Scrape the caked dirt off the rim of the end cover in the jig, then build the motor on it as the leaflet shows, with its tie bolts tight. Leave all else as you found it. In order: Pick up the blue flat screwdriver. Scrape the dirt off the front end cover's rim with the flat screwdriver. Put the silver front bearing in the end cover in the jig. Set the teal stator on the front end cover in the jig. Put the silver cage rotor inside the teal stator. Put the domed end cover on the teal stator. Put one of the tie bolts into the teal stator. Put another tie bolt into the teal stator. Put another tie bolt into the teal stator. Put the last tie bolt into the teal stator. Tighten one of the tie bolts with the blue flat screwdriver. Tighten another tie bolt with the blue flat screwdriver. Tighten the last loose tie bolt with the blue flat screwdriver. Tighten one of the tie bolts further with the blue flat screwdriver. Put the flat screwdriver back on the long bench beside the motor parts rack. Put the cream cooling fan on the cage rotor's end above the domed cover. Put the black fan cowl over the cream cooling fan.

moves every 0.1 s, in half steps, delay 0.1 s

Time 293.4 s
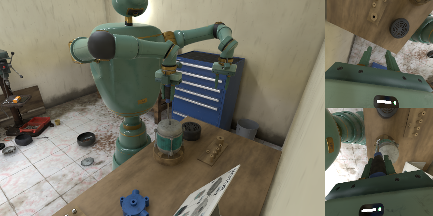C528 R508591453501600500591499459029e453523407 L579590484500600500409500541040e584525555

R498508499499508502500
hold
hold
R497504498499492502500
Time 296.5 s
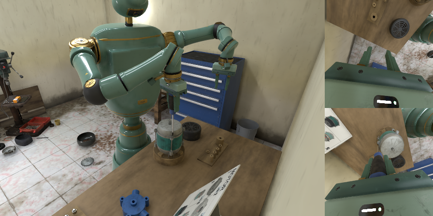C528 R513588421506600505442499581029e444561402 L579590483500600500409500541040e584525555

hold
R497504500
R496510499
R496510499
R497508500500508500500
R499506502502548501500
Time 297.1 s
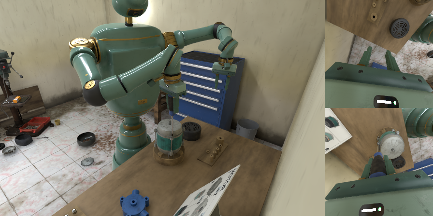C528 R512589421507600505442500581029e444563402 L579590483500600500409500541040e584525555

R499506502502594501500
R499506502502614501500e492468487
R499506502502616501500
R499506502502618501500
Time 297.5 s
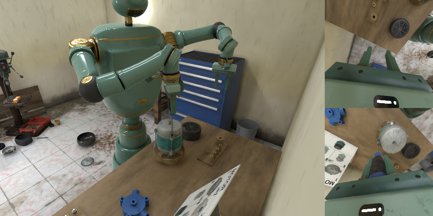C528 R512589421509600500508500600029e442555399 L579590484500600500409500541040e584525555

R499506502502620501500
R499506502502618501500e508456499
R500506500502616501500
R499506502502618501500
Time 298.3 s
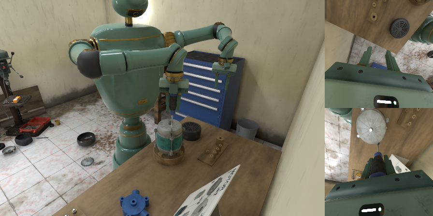C528 R512590422498600492596499471029e446532401 L579590484500600500409500541040e584525555

R500506500500620500500
R500506500500618500500
R498506499498618499500e504474508
R498506499498620499500
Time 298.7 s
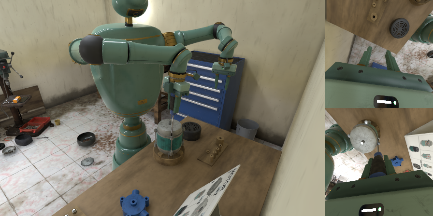C528 R512590422492600497537500407029e448524403 L579590484500600500409500541040e584525555

R500506497500620500500
R500506497499618502500
R500506500499616502500
R498506499497620500500
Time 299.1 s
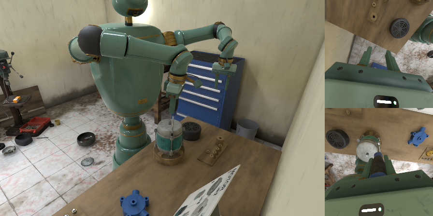C528 R513590422492600504460500408029e447519404 L579590484500600500409500541040e584525555

R498506499497620500500
R498506499499618502500e496474509
R498506499499618502500e492488501
R498506499499618502500
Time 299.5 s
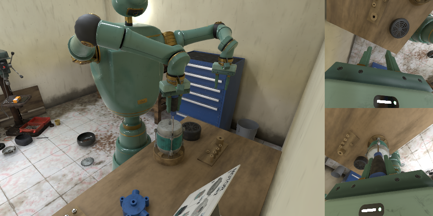C528 R513590421499600508401500485029e445511406 L579590484500600500409500541040e584525555

R497506498500618503500
R498506499500620503500
R497506500500612503500
R497506500500568503500
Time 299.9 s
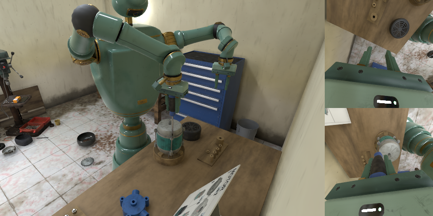C528 R512590421506600507427500568029e444502411 L579590484500600500409500541040e584525555

hold
R497506500500504503500
hold
hold
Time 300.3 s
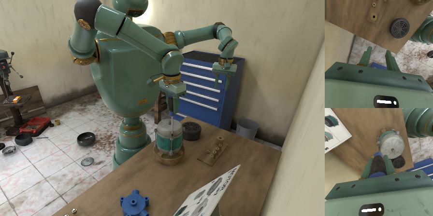C528 R512590421507600506441500581029e445500413 L579590484500600500409500541040e584525555

R497502500
R496498502500492503500
R496496502500450503500
R497496500500406500500
R498500499500388500500
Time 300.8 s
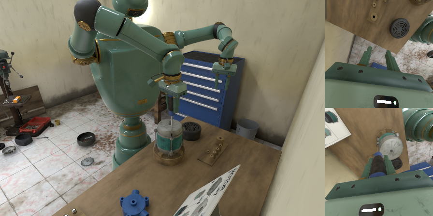C528 R512589421504600507422499563029e444505409 L579590484500600500409500541040e584525555

R500500500500384500500
R499500502500384500500
R499500502500384500500
R499500502500382500500
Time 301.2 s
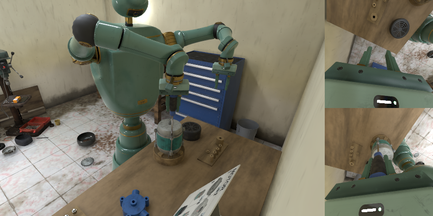C528 R512589421497600508402499479029e445516404 L579590483500600500409500541040e584525555

R498500499500384500500
R498500499500384500500
R500498500500384500500
R500498500500384500500
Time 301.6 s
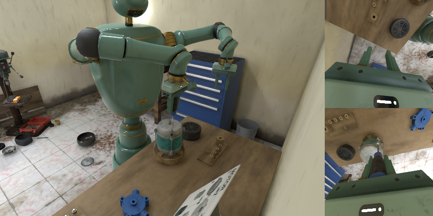C528 R512589421492600503456499410029e447524402 L579590483500600500409500541040e584525555

R499500502500382500500
R500500500500384500500
R500500500500384500500
R499500502500382500500
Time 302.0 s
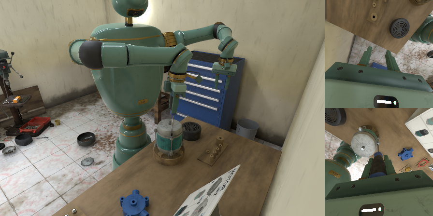C528 R512589422492600497532499405029e447530401 L579590483500600500409500541040e584525555

R499500502500384500500
R500500500498382499500
R500498500500384500500
R499498502500384500500
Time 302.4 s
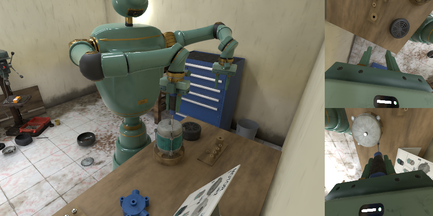C528 R512589422499600492597499477029e446542400 L579590483500600500409500541040e584525555

R500500503500384500500e491556499
R500500500500384500500
R500500500500384500500
R499500502500382500500e496558509
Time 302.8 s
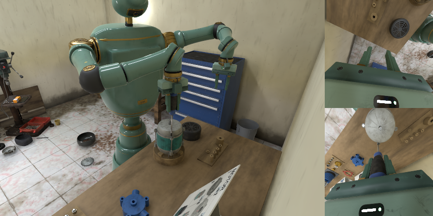C528 R512589421505600494579499562029e444553400 L579590483500600500409500541040e584525555

R500500503500384500500
R500500503500384500500e499534509
R499500502500384500500e496514502
R497498500500384500500e498502499
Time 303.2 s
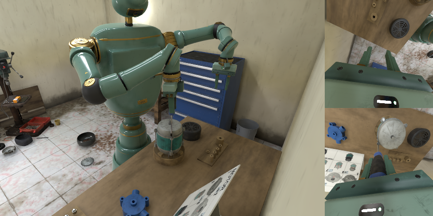C528 R512589421508600501501499600029e444561402 L579590484500600500409500541040e584525555

R499500502500392500500
R500504500501432498500
R499506502500484500500
R499506502500546500500
